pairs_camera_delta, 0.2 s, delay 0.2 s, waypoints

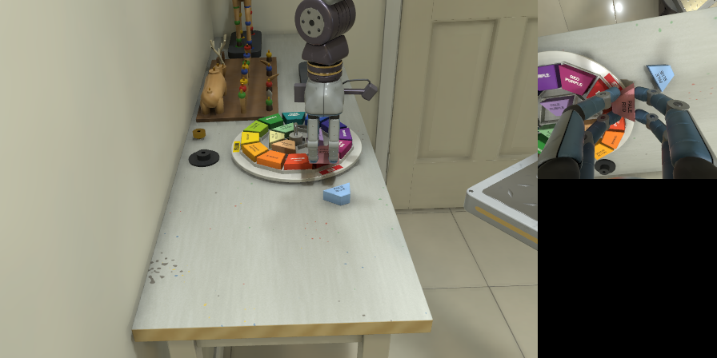R 103 -52 975, 5 84 54, -11 54 -84, 17, tips 19 -17 146, 18 16 146, -18 17 146, -18 -17 146. Base. Camera 550, -5 -84 -54

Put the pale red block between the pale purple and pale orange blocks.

position x=-10 y=-26 z=+42 rotation rx=-0.4 ry=-14.7 rz=-9.4 grip=-14 thumb thumb_x=+0 thumb_y=+7 thumb_z=-3 index index_x=+1 index_y=-12 index_z=-4 middle middle_x=+1 middle_y=-10 middle_z=-3 ring ring_x=+1 ring_y=+10 ring_z=-3 | base forward=+0 left=+0 turn_left=+0.0
